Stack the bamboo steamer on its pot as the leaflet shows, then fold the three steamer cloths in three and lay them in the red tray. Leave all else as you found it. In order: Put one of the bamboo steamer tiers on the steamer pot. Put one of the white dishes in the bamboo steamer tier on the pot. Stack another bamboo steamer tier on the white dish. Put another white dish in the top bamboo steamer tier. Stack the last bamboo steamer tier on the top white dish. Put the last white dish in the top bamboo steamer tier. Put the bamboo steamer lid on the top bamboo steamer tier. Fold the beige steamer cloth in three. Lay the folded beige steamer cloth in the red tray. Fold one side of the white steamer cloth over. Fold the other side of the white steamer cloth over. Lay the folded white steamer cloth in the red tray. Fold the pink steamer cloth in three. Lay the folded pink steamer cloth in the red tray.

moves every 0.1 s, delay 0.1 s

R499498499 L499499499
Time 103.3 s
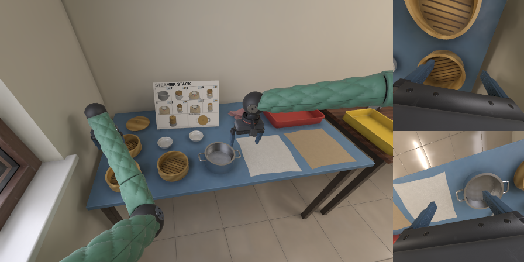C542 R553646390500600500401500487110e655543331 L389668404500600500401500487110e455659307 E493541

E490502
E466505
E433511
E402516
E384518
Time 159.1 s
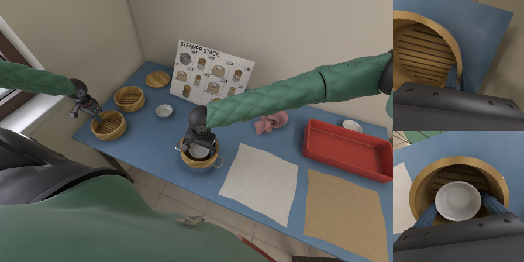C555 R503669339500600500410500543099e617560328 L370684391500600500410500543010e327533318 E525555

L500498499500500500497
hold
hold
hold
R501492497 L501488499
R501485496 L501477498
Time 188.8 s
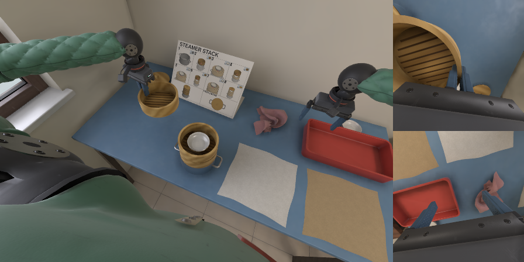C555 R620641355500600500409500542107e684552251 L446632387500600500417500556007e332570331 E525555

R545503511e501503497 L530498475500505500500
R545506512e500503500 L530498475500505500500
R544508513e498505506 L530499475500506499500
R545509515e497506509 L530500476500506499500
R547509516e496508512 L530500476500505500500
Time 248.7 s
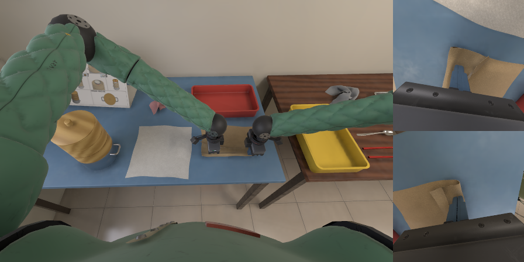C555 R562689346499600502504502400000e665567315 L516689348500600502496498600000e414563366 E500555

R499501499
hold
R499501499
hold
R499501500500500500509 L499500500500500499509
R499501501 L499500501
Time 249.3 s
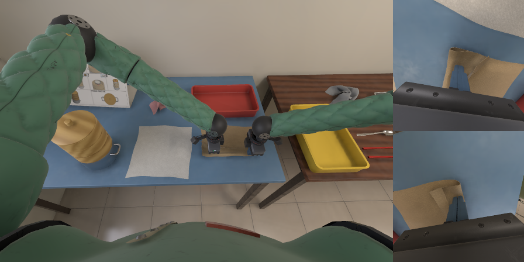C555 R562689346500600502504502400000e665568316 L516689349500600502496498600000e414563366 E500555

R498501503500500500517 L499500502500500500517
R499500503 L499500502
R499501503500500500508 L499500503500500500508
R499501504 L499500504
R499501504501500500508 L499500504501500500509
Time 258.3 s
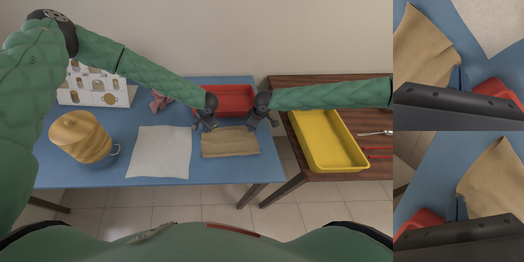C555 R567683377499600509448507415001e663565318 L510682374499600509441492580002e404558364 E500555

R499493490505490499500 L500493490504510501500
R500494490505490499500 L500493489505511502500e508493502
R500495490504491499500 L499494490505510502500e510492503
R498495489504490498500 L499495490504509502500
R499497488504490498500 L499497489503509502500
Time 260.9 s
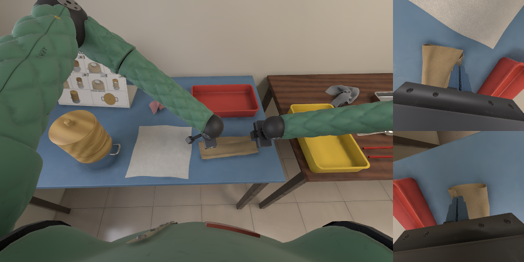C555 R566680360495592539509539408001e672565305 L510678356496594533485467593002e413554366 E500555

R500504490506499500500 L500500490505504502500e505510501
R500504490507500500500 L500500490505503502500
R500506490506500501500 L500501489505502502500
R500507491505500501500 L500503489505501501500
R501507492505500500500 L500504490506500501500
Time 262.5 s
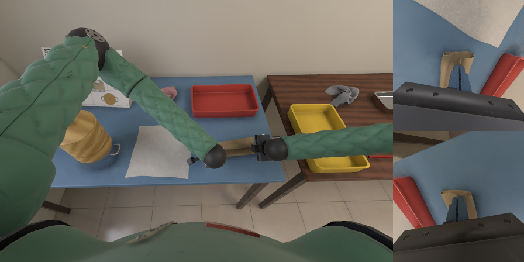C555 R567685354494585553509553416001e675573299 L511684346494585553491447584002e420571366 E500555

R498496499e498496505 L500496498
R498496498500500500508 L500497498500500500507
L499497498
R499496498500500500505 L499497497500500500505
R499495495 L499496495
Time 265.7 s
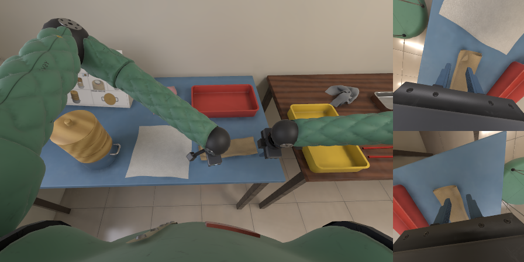C555 R569671341498597524499524403036e678564295 L511670333496597524479476595036e408565365 E500555

R498502507497518503500 L497502504498483496500e488511496
R499502506497518503500 L497502504498482497500
R499502507497518502500 L498502505498482497500
R500503507496518502500e494501511 L498502505498483497500
R499502507496518503500 L497502505497483496500
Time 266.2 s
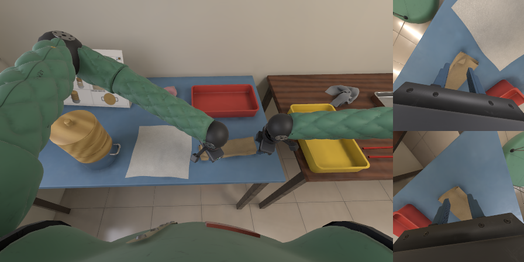C555 R569672345500598518465517408041e677567297 L511672336495598518448482583041e402572362 E500555

R499501506497518503500 L496503505497483496500
R498501506497518502500 L496502505498483497500
R498501506497518502504 L497501505498483497500e491510495
R498501507497518503500 L498502505498483497500e491510495
R499502506497518503500 L498502504498483497505e491512494
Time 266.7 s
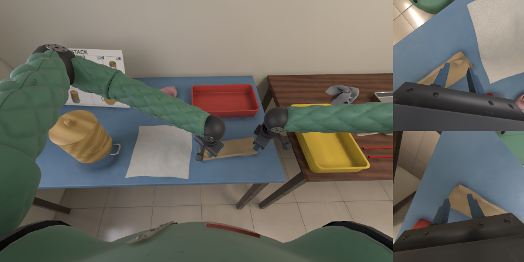C555 R568674349500599511435509425041e675568300 L509673340496599512422490562041e395579359 E500555

R499502507496518503500 L498501504498483496500e490512493
R499502506496517502500 L498502504498483496497
R498501506497518502500 L497502505498483497500
R498501506497518503500 L497501506498483497500
R498502506497517503500 L497501506498483497500
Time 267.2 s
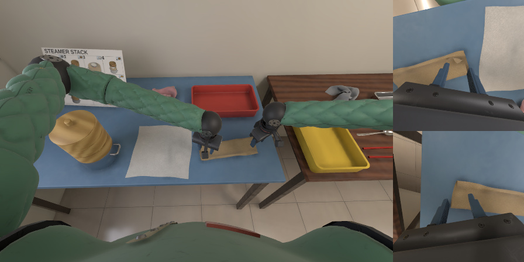C555 R568676353498600505413500451045e674571301 L509675343499600507406497534043e389585355 E500555

R498502507497518502500e495503507 L497501505497482496500e490510493
R498501507497518502500 L497502504497483496500
R498501507497517503500 L497501506498483497503
R499500503498510502500 L498502506498483497500
R499498500 L498501505498484497500
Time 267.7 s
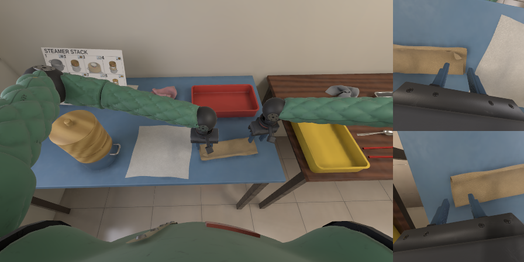C555 R568678357493600499401493485045e673573302 L508676347504600502400504498046e383592350 E500555

L498500503499490498500
R499499499500500500500
hold
hold
hold
hold
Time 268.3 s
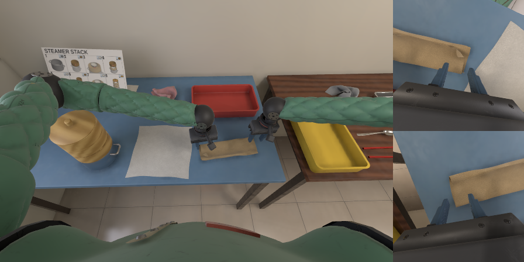C555 R568678358493600499401493486045e673573302 L507677348506600501401506486046e381594348 E500555

Le504491505
Le508477512
Le512467516
Le514465516
Le515465515
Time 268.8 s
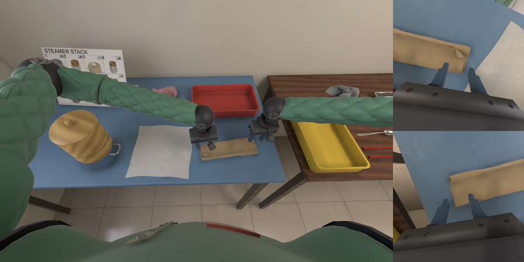C555 R568678358493600499401493486045e673573302 L507677348506600501401506486046e384585352 E500555

Le516466514
Le516465513
Le518466512
Le523464512
Le524465511
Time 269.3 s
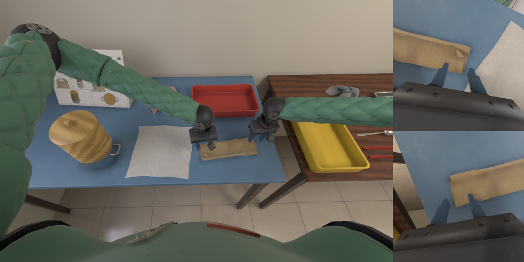C555 R568678358493600499401493486045e673573302 L507677348506600501401507486046e392565359 E500555

Le523467509
Re498500504 Le526467508
Le526468507
Le529467506
Le530467505
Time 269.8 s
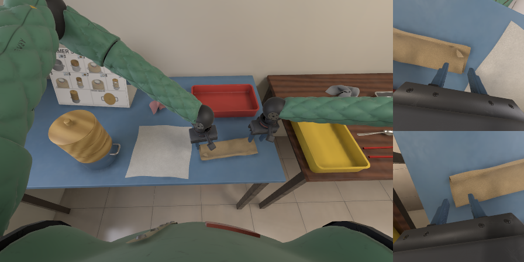C555 R568677357493600499401493486045e673572302 L507677348506600501401507486046e408542365 E500555

Le521480503
hold
hold
hold
R498503500 L499505500e498513501
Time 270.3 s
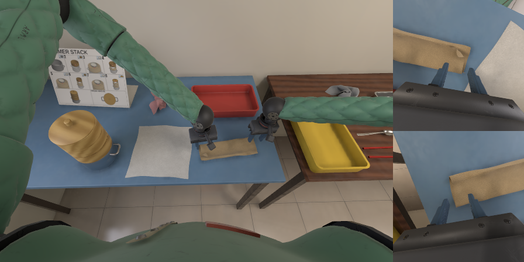C555 R567678357493600499401493486045e673572302 L507677348506600501401506486046e412536365 E500555

R498509501 L500510502e495522501
R499512502 L500512503e494526500
R499511502 L500511502e493524500
R499510501e495502507 L500510500e494523500
R499509500e494505506 L499509499e494521499
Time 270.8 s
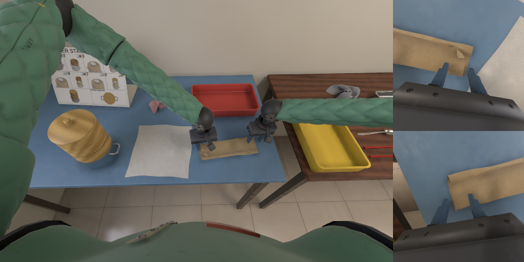C555 R567683359493600499401493486045e671575304 L507682349506600501401506486046e409545365 E500555

R499511498e496508504 L499511498e493524499
R498508499e495507505 L499508500e493522499
R498506499 L498507500e494519498
R499505499 L499505499e491520497
R500503500 L499502499e492517497
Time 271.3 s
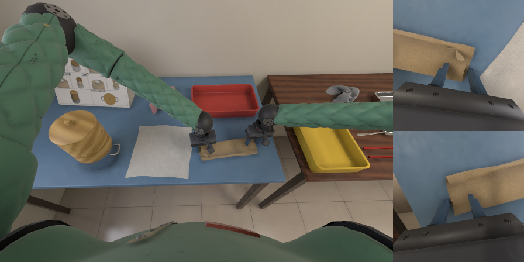C555 R567689359493600499401493486045e670577305 L507688350506600501401506486046e403558364 E500555

R499503500 L499502499e493516497
L500502499
hold
hold
hold
R499503499500500501496 L499500500500500499494
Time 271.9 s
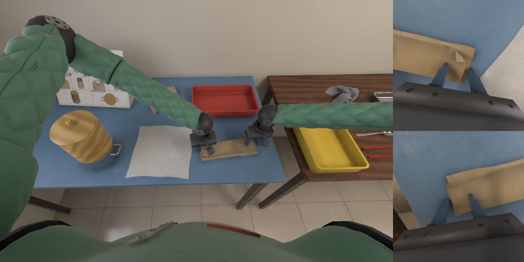C555 R567689360494600499401494486045e670578307 L507689350506600501401506486046e402562363 E500555

R498502499 L500500500
R496502499500500501493 L501500500500500500493
R494502499 L503500500500500500495
R494501498500500502493 L503500500501500499493
R493501498 L503499500501500499495
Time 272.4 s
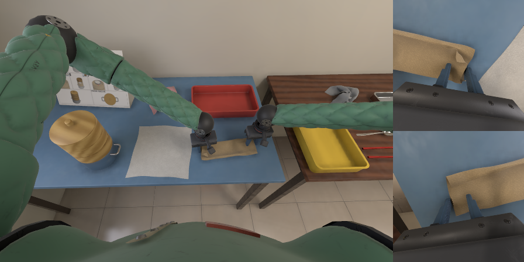C555 R567689359495600499401495486037e669578307 L508689350505600500401505486035e402562363 E500555

R494501498500500501494 L503499499500500499493
R494501498 L503499499
R495501498500499501495 L503499499500500499494
R496501499
R496501499500500501494 L502499498500500500494
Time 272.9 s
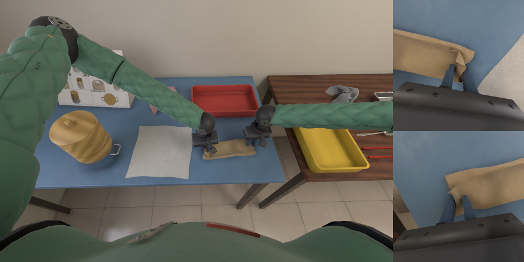C555 R565689359494600499401494486020e668579307 L510689350507600501401507486020e403563363 E500555

R496501499 L502499498
R496501498500500500495 L502500499500500500495
R496501498 L502500500
R496502498500500500496 L501500500500500500497
R496502498 L502500499
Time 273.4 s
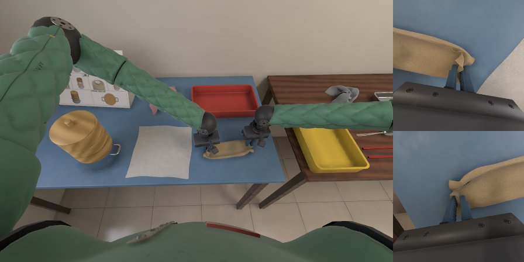C555 R563689359493600499401493486011e668579308 L511689350506600501401506486009e404563364 E500555

R497502498 L502500499500500500503
hold
hold
R499502499500500500497 L499500499501500500497
R498502499
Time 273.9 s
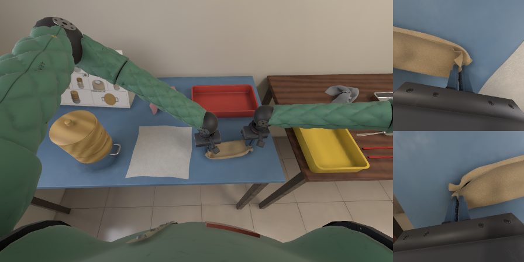C555 R562689359493600499401493486003e668579308 L512689351506600501401506486005e405563364 E500555

L499501499
hold
hold
hold
L499501499
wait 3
R499498499 L499497500
R500493500 L499492500e501495501
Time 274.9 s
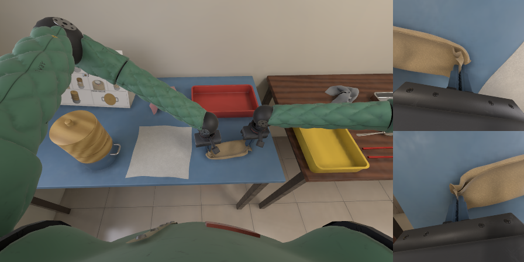C555 R562689359493600499401493486002e667579309 L512689351506600501401506486003e405564364 E500555

R500489501 L499489500e500493501
R500487501 L499487500e499491501
R499487500 L499487501e500491501
R498488500 L498489501
R499488502 L498490500
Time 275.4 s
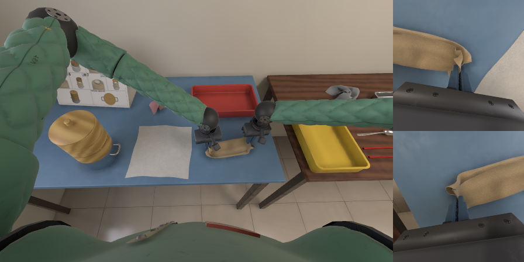C555 R562683359493600499401493486002e669577308 L512682351506600501401506486003e404558364 E500555

R500488502 L499489501
R500488501 L500489501
R500488500 L500489500
R499488500 L499489500
R498489500e497494506 L499490500
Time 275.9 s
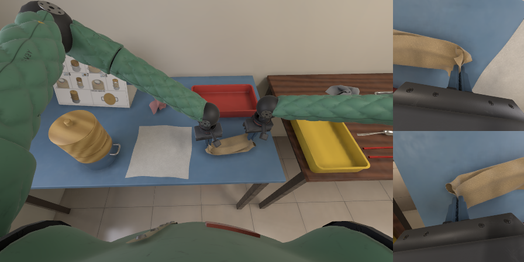C555 R562678360493600499401493486002e670575307 L512677352506600501401506486003e403555364 E500555

R498493500e497495506 L499493500
Re497500504
hold
hold
hold
R499498499
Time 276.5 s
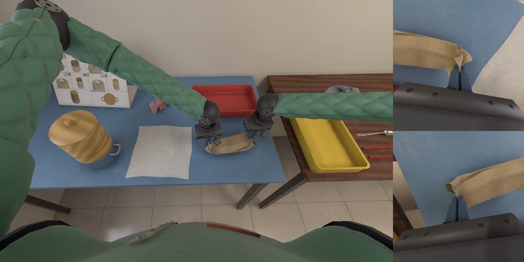C555 R562676360493600499401493486002e670573307 L512676352506600501401506486003e403553364 E500555

hold
hold
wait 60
R500492502 L499491503
R500485506 L499483507e499490500
R500482507e498496504 L499480508e499487500
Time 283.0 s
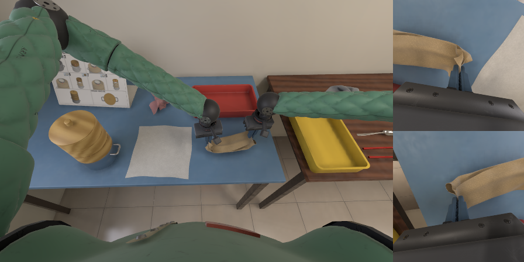C555 R562674361493600499401493486002e670573307 L512674354506600501401506486003e402553363 E500555

R499482507e498495505 L499481508e498489500
R499483508 L499482508e497492499
R499483509 L499482509e498492499
R498485509 L499485510e499492500
R498485512 L499486513
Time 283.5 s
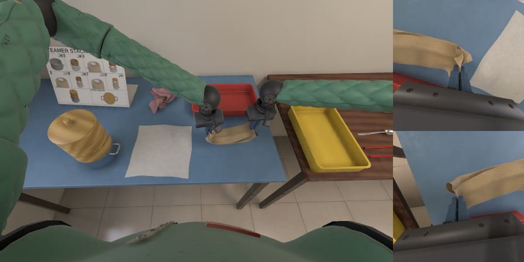C555 R562664366493600499401493486002e670569308 L512663359506600501401506486003e400544363 E500555

R498488517500501499500 L498490518
R499490522 L498492523500501500500
R498492528501501500500 L499493528500502500500
R497497530501502500500 L499497529e505502501
R498500530500502499500e485505519 L499499531500501501500e507503501
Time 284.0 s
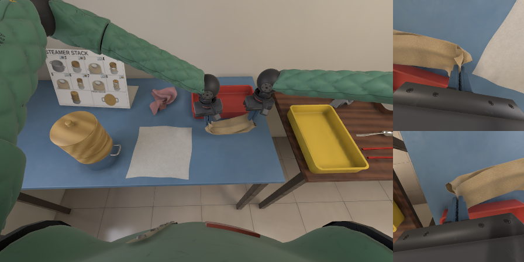C555 R562661381493600500401493488002e666567314 L512660373506600501401506488003e400542362 E500555

R499499529500501499500e484501519 L499499530500501501500e508507501
R499497531501501499500e484500519 L499497530501501500500e506506502
R498499531501502499500e483504519 L497498531501502500500e506509502
R499498531e483504519 L497497532e506509503
R500497529500502500500e483503518 L497498532500501500500e508510503
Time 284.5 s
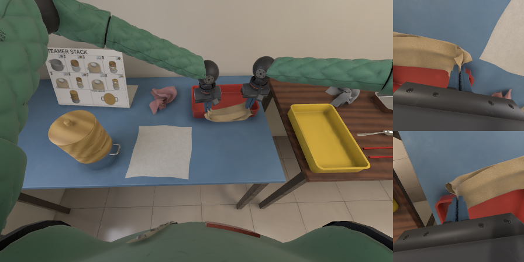C555 R561661396495600500401495490002e660567321 L512660389505600501401505490003e401542362 E500555

R500497530 L497499533500501500500e509512503
R499497531501501499500 L498497534500502501500e513512504
R499498531501501499500 L499498533e514512504
R499498530501502499500 L500498531501501500500e514513504
R499498529 L500499530501501500500e515514504
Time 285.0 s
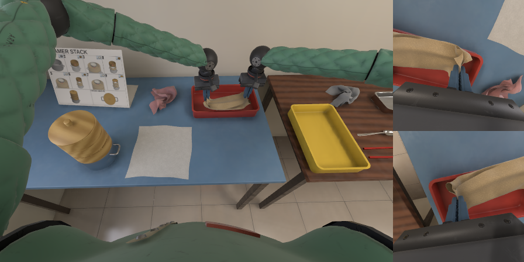C555 R562660413495600500400495493002e653567328 L511659408504600500400504493003e404545363 E500555

R499499528500501499500 L499500529501501500500
R500501528 L498501531501502501500
R498502526 L498501530e520516505
R498505521501501500500 L500504527500501500500
R498507516501502499500 L500506522500501500500
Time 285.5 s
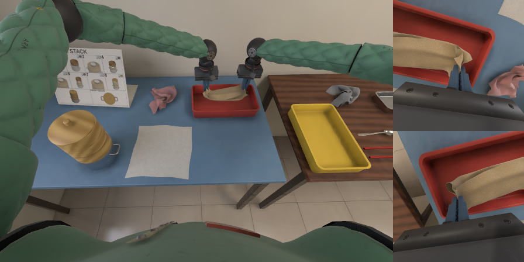C555 R561661429496600499400496495002e644568336 L511660424503600500400503495003e410548364 E500555

R500508510e483507511 L500508514
R499509505 L499509508
R499510502 L499510504
R499512501 L499513501
R499513501 L500514500
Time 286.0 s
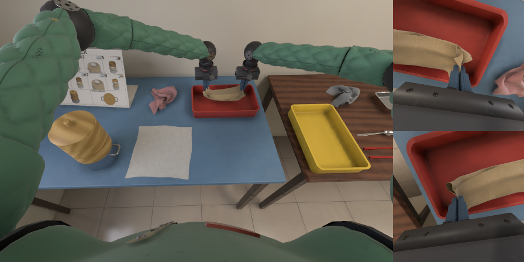C555 R561668433497600500400497496002e639571339 L511667431503600500400503496003e415555365 E500555

R498515500 L500516500e515517501
R498515500 L499516500e514519501
R499514499 L499514499e511521500
R499514499 L498514498e511521500
R499512500 L498512499e512518500
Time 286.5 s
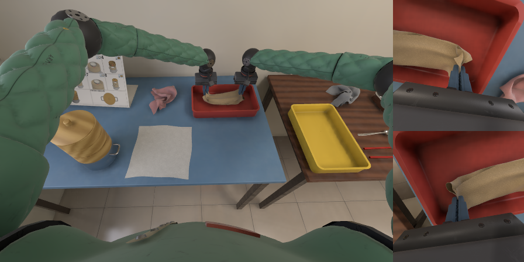C555 R561677433497600500400497496002e637576339 L511676431503600500400503496003e417560365 E500555

R499509500 L498510500
R499506501 L498508501
R499504502 L499505502
R499505502 L499504502
R499505501 L499505502
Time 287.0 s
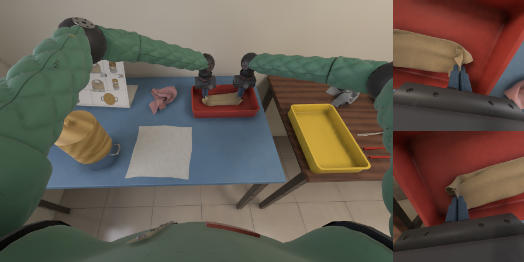C555 R561682435497600500400497496002e635579340 L511682432503600500400503496003e419565365 E500555

R499504501 L500506502
R500504501 L500506501
R500504501 L499506501
R500505502 L499505502
R500506502 L500505501
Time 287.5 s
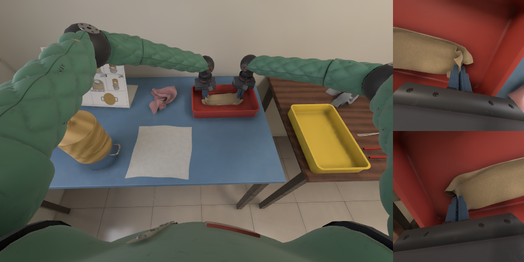C555 R561686436497600500400497496002e633581341 L511685434503600500400503496003e421568365 E500555

Re488506506
L499501500
R499498499
hold
hold
R501498499500500500514 L496499499500500500514
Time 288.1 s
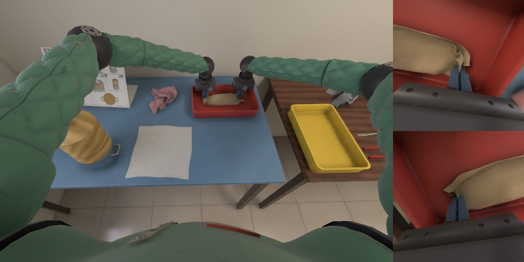C555 R561687437497600500400497496002e632581341 L511687434503600500400503496003e421570365 E500555

R503499499500500500515 L494499498500500500515
R504499499 L493499498
R504498499500500500509 L494499498501500500515e506506500
R505498499 L494498499
R505498498500500500509 L494497499500500500509
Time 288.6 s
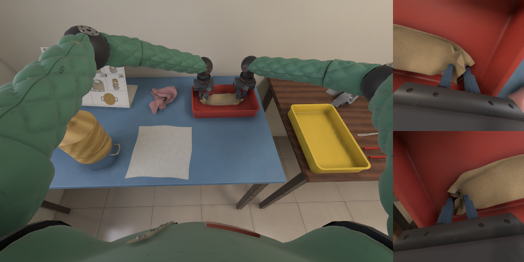C555 R563687437496600500400496496026e633581341 L509687434503600500400503496026e420569365 E500555

R505498498 L494497498
R504498499501500500508 L494498498500500500509
R504498500 L493498499
R503498500 L494498499
R502498499 L496498499
